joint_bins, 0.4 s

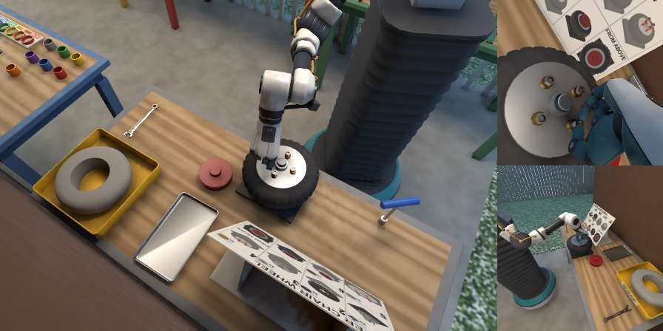R joints 15 33 87 30 -76 -2, 481 -450 129, -17 -6 -98, 99 -2 -17, 2, tips 18 33 107, 19 57 107, 7 44 64, -10 42 58, -22 41 52. Torso joints 462. Base. Camera 961 -440 887, -51 -7 -86, -13 99 -1

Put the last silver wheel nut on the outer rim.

128 127 126 127 130 127 1 128 128 128 128 128 128 128 128 128 128 128 128 128 128 128 128 128 128 128
